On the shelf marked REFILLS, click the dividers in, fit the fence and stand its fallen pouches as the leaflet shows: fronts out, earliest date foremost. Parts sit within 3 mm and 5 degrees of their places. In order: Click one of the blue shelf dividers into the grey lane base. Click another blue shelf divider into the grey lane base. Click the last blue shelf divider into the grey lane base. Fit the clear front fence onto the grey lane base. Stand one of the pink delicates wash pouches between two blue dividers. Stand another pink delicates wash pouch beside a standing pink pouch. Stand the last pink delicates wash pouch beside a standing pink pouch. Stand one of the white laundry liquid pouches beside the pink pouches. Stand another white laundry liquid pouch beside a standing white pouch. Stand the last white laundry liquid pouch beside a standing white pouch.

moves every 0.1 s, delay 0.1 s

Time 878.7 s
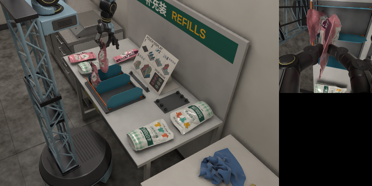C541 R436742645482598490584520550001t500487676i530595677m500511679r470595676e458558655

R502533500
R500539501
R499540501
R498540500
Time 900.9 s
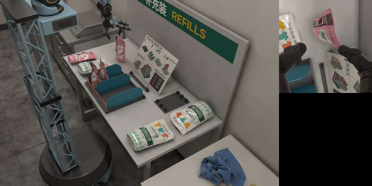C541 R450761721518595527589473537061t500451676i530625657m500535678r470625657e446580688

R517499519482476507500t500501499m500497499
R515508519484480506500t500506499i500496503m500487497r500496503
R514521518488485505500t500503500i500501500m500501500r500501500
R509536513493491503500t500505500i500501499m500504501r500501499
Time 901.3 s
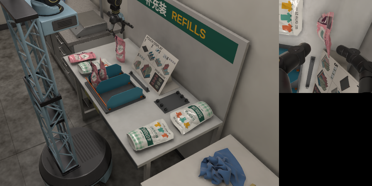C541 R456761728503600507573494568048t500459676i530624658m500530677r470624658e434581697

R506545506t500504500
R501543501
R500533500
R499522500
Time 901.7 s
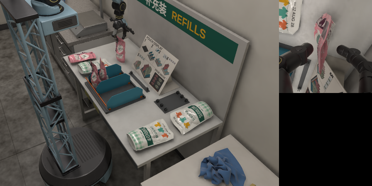C541 R459777731499600500567501574046t500464676i530624657m500533678r470624657e435598703

R499514499
R500507499
hold
hold
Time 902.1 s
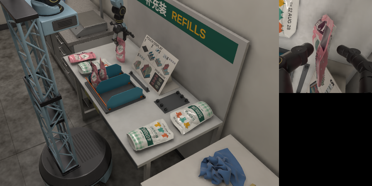C541 R459784731499600500567500574046t500464676i530624657m500533678r470624657e436604704

R500500500
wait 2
Rm500499500
Rt500504500m500495500
hold
Rt500504500m500495500
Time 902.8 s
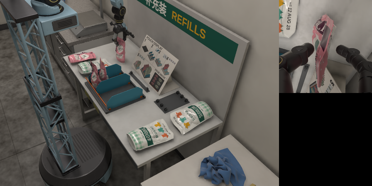C541 R459784731500600501567500574042t500466676i530624657m500531678r470624657e437604704

Rt500504500m500495500
Rt500504500m500495500
Rt500504500m500495500
Rt500504500m500495500
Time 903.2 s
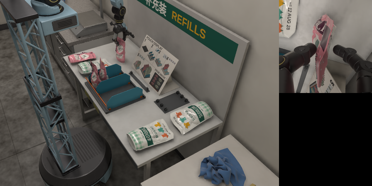C541 R459784731500600501567500574031t500470676i530624657m500525678r470624657e437604704

Rt500504500m500495500
Rt500504500m500495500
Rt500504500m500495500
Rt500504500m500495500
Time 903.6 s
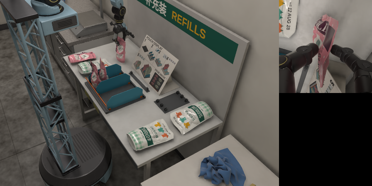C541 R459784731500600501567500574021t500475676i530624657m500519678r470624657e437604704

Rt500504500m500495500
Rt500504500m500495500
Rt500504500m500495500
Rt500504500m500495500
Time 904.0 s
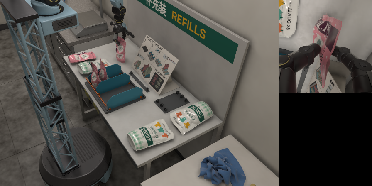C541 R459784731500600501567500574012t500479676i530624657m500514678r470624657e437604704

Rt500505500m500494499
Rt500505500m500494499
Rt500505500m500494499
Rt500506500m500494500
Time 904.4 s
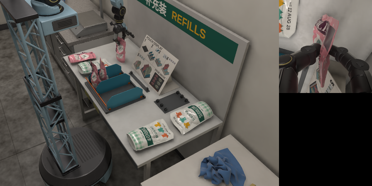C541 R459784731500600501567500574004t500482676i530624657m500510679r470624657e437604704

Rt500506499m500493499
Rt500507499
Rt500505498i500500501m500492497r500500501
R500500499t500509497i500497503m500486494r500495504
Rt500512495i500493506m500481491r500493506
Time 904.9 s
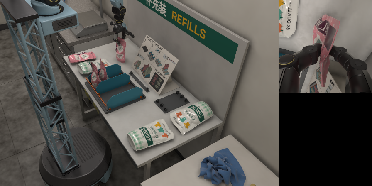C541 R459784731500600501567500574001t500484677i530625657m500508680r470624657e437604704

Rt500513495i500493506m500480491r500492506
Ri500492506r500492506
Ri500492506r500492506
Ri500492506r500492505
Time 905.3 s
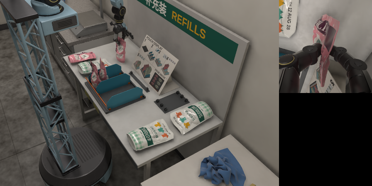C541 R459784731500600501567500574001t500484677i530616664m500508680r470614665e437604704

Ri500492505r500492505
Ri500492505r500492505
Ri500492505r500492505
Ri500492505r500492504
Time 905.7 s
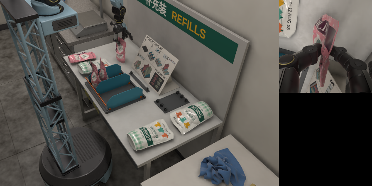C541 R459784731500600501567500574001t500484677i530606671m500508680r470605671e437604704

R499499500i500493504r500492504
R499497500i500496502r500494503
R499493500
R500488500i500498500
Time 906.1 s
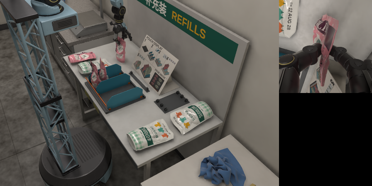C541 R458783731500600501567500574001t500484677i530598675m500508680r470596676e436604704

R501483500
R501479501i500497501
R500476501t500512495
R500466496499502501500m500478489
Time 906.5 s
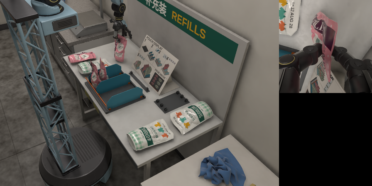C541 R459777731500600501567500574001t500485677i530596676m500510681r470595676e436599703

R500457489498504502500
R500451481498505503500
R498451475497505503500
R497451468497505503500
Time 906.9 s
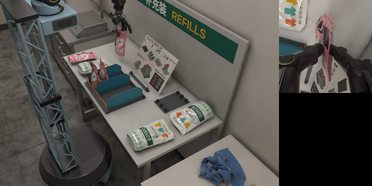C541 R458761726497600499571502570001t500485677i530595676m500510681r470595676e434584698

R497452462497505504500
R496460453497506504500
R496470447497506504500
R496483443496505503500
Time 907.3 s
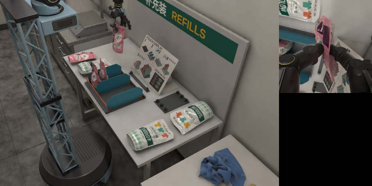C541 R456743710493600496576507565001t500485677i530595676m500510681r470595676e435566687

R497493444496505503500
R496499444497505504500t500512495
R496499444497506504500
R497498444497506503500
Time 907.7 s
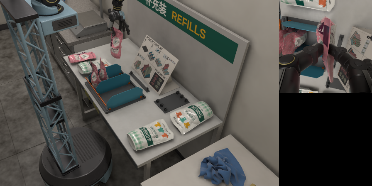C541 R454741687488599494580513559001t500486677i530595676m500509681r470595676e441559676

R496497447497505503500
R495498451497505504500
R496499456497505503500
R497499463498503502500
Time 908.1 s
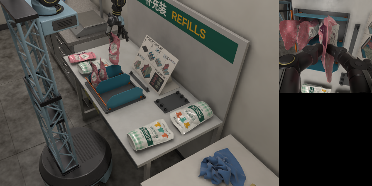C541 R452741666484598491584518552001t500485677i530595676m500509680r470595676e450557666

R497498470
R497498477
R498500483499500500500
R500507491
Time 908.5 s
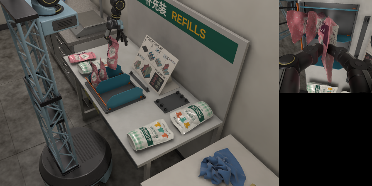C541 R451741655483598491584520550001t500485677i530595676m500509680r470595676e455557658

R500515498
R500526501
R499534500
R499539499
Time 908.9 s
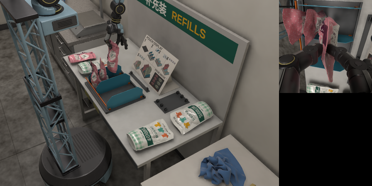C541 R450749653482598490584520550001t500485677i530595676m500509680r470595676e459563660

R500540499
R499540498
R498539497
R497532497
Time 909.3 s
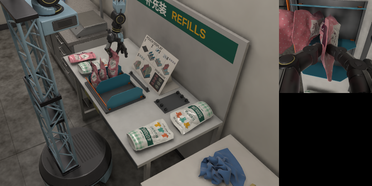C541 R450766653482598490584521550001t500485677i530595676m500509680r470595676e467580664

R496524498
R496518499
R496515498
R497512498
